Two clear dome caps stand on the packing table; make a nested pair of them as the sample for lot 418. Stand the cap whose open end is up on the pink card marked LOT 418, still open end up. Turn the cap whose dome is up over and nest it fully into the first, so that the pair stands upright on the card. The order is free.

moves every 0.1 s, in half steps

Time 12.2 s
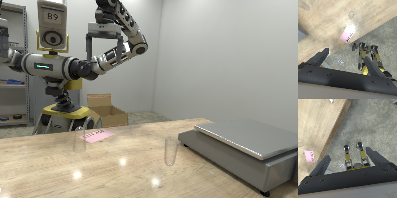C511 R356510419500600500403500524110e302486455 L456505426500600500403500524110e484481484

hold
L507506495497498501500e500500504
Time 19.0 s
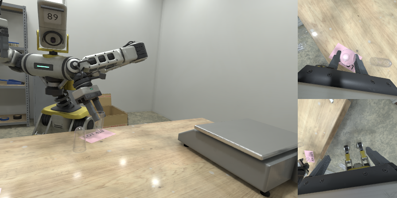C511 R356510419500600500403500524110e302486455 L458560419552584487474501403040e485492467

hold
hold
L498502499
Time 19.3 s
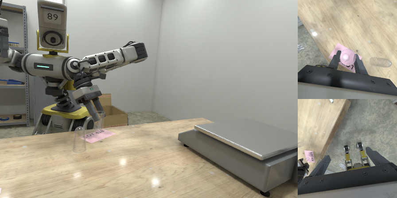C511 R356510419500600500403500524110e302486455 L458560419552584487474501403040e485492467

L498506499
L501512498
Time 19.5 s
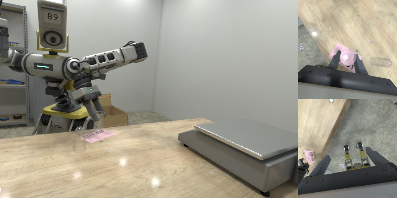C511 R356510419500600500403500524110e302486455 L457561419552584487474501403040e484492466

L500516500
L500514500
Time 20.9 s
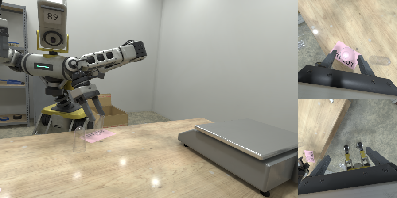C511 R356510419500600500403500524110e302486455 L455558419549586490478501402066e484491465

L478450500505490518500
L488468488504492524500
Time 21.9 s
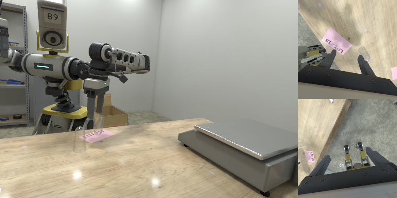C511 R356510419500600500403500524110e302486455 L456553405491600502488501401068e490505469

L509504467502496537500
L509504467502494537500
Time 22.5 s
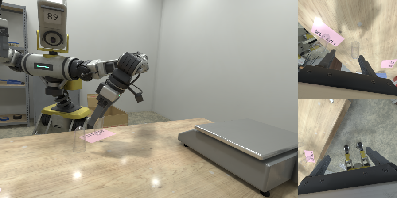C511 R356510419500600500403500524110e302486455 L459554394451587504493501400072e488505465

L509504467502496537500
L509502467502496537500
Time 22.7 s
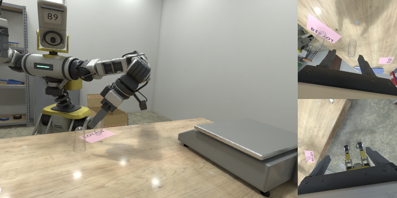C511 R356510419500600500403500524110e302486455 L460554390439579505494501400069e486504461

L509502473501496531500
L505502480500496522500
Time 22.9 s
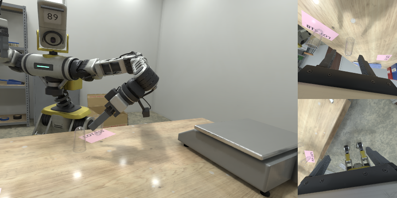C511 R356510419500600500403500524110e302486455 L461554388431572504495501400069e483504456

L502500487500498513500
L501500494
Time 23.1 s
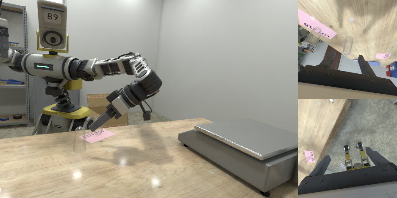C511 R356510419500600500403500524110e302486455 L461554386428569504496501400069e482505454

L500500500500500500504
hold
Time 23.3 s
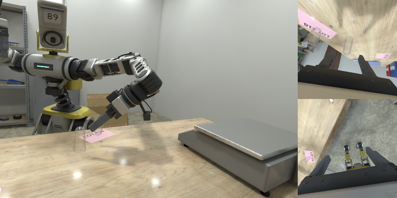C511 R356510419500600500403500524110e302486455 L461554387428569504496501400073e482505453

hold
L500500500500500500497
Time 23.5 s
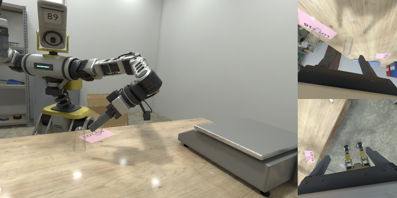C511 R356510419500600500403500525110e302486455 L461554387428569504496501400073e482505454

hold
hold
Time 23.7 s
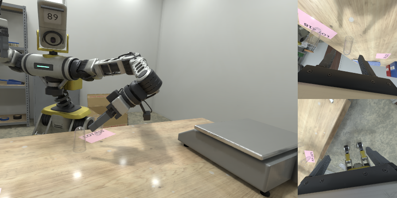C511 R356510419500600500403500524110e302486455 L461554387428569504496500400070e482505454

hold
L491510500
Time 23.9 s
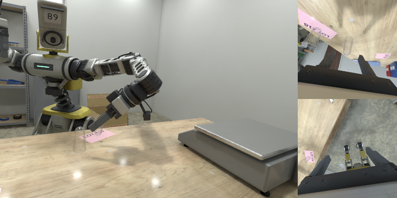C511 R356510419500600500403500524110e302486455 L461555387428569503496500400070e482505454

L478520500500500500494
L464534501
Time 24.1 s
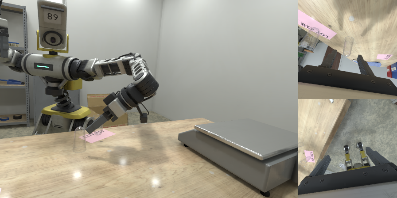C511 R356510419500600500403500524110e302486455 L457557387428569504495501400064e482506454

L453542500
L456542499
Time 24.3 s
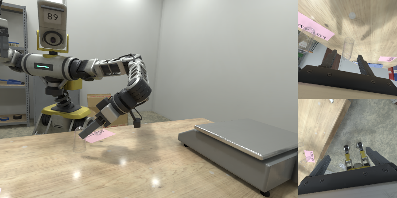C511 R356510419500600500403500524110e302486455 L452562387428569504495501400064e483506454

L464536501
L476524499
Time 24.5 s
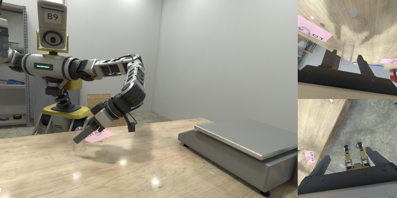C511 R356510419500600500403500524110e302486455 L449566387428569504495501400064e483507454

L487512500499498502503
L496504500
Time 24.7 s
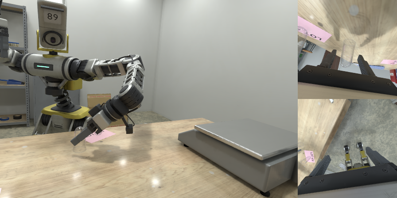C511 R356510419500600500403500524110e302486455 L448567387428569503496500400067e483507454

L500500500498500499495
L500500500
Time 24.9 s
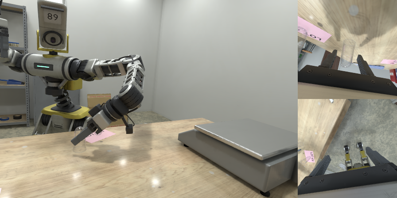C511 R356510419500600500403500524110e302486455 L448567387428569503496500400062e483507454

L500500500500500500468
hold
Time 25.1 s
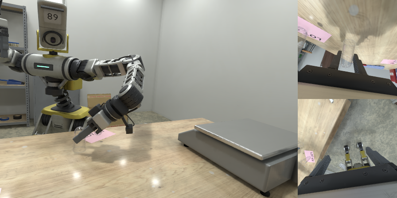C511 R356510419500600500403500524110e302486455 L448567387428569503496500400036e483507454

hold
hold
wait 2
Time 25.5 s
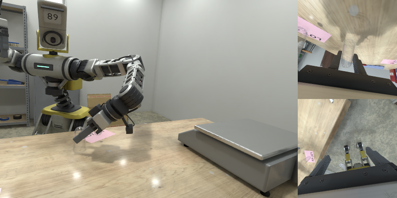C511 R356510419500600500403500524110e302486455 L448567387428569503496500400035e483507454

L499496502501500494500
L501490503501500485500
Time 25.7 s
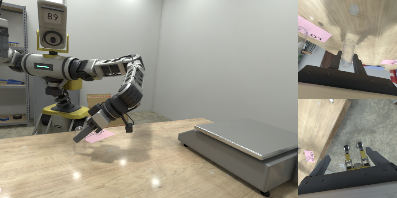C511 R356510419500600500403500525110e302486455 L448566387430571503496500400035e483507454

L502488501499502475500
L502490501498502468500
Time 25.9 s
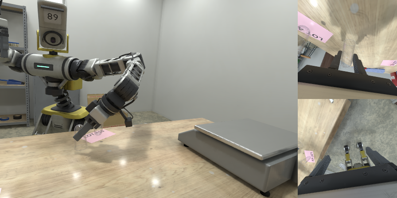C511 R356510419500600500403500525110e302486455 L448565387438578503495500400035e483505455

L503492504498502463500
L505494504498502462500
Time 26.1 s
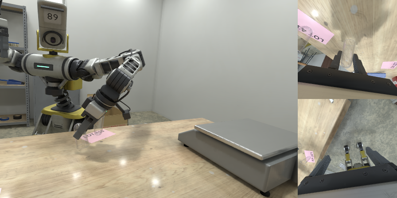C511 R356510419500600500403500525110e302486455 L448564387450586503495500400035e483502456

L503496504498502462500
L503498504497502461500
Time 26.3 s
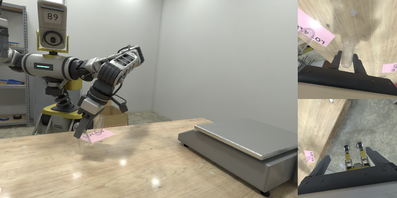C511 R356510419500600500403500524110e302486455 L448564388463593502494500400035e481498456

L503500504497502461500
L503502504498502462500
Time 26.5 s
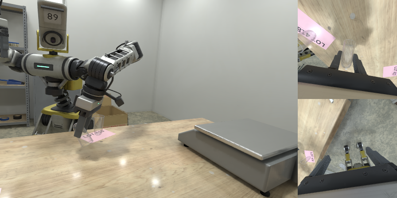C511 R356510420500600500403500524110e302486455 L449564388477597501493500400035e479493455

L505502504498502462500
L505502504497502461500
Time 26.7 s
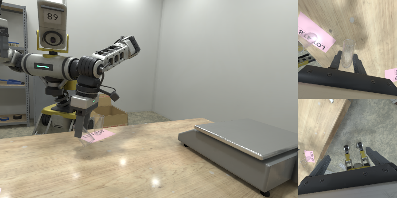C511 R356510419500600500403500524110e302486455 L449564389492600501492500400035e476488454

L503502504497502461500
L503502504498502463500
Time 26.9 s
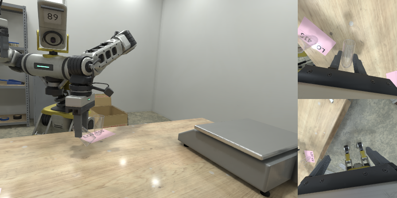C511 R356510419500600500403500524110e302486455 L450565389507600499492500400035e471484452

L503506504498502463500
L503508504496502462500e461482475
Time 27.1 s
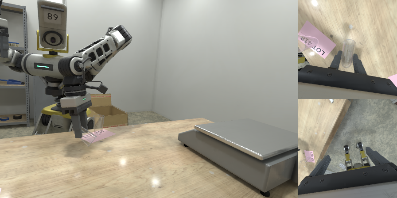C511 R356510419500600500403500524110e302486455 L450565389521598498491500400035e466480450

L503508504497502461500e473500474
L503508504497502461500e476508471
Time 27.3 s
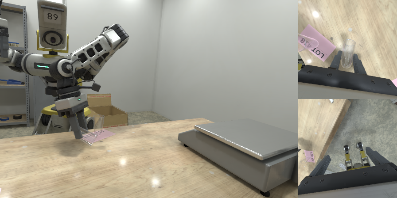C511 R356510419500600500403500525110e302486455 L450566390535594497490500400035e463479447

L503510504496502462500e474512470
L501512503496502462500e474516467
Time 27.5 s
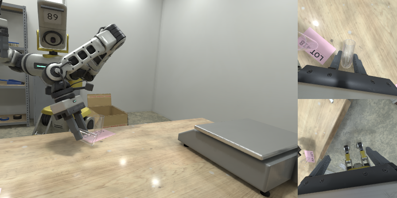C511 R356510419500600500403500525110e302486455 L451567390548588495490500401035e460481444

L504514502496502462500e472524462
L503518504496502462500e473530460
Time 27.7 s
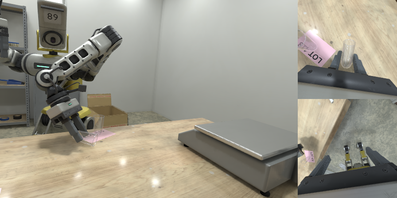C511 R356510419500600500403500524110e302486455 L451569390560580493489500401035e457483440

L501522503496502467500e473532463
L501522503498502472500e475532468
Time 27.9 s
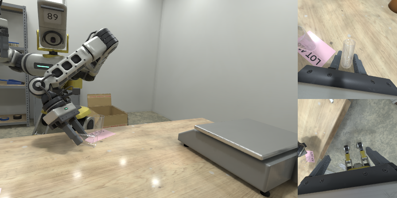C511 R356510419500600500403500524110e302486455 L451571391569572492488500401035e454487436

L502518501498500481500e486526478
L502512501e496518489
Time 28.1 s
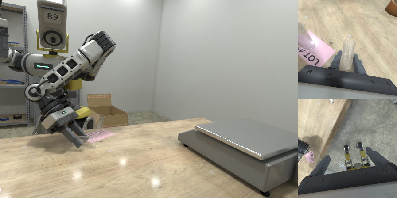C511 R356510419500600500403500524110e302486455 L451573391573567491488500401035e452490433

L502506501499500497500e502508496
hold
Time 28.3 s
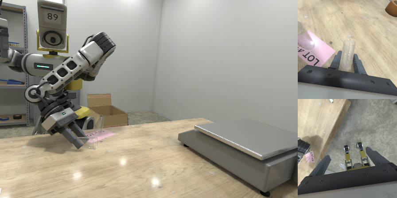C511 R356510419500600500403500524110e302486455 L451574391574567491488500401035e453491433

hold
hold
L500500500500500500519
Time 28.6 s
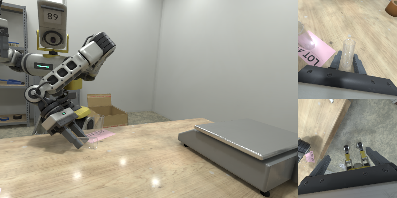C511 R356510419500600500403500525110e302486455 L451574391574567491488500401035e453491433

hold
hold
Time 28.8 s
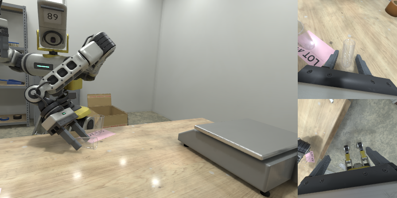C511 R356510419500600500403500525110e302486455 L451574391574567491488500401054e453491433

hold
L500500500500500504500
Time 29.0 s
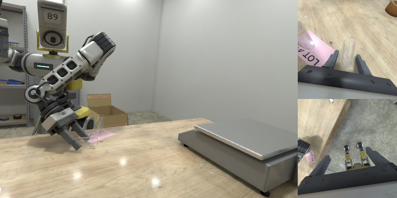C511 R356510419500600500403500525110e302486455 L451574391574567491488500401054e453491433

L501500498502500510500
L503500499504500520500
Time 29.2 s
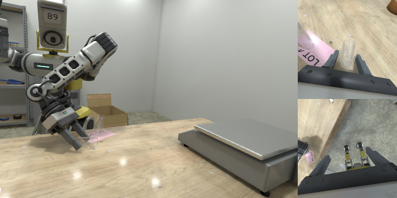C511 R356510419500600500403500524110e302486455 L451574391570571492488500401054e454491433

L504500500503500530500
L506502501505500536500
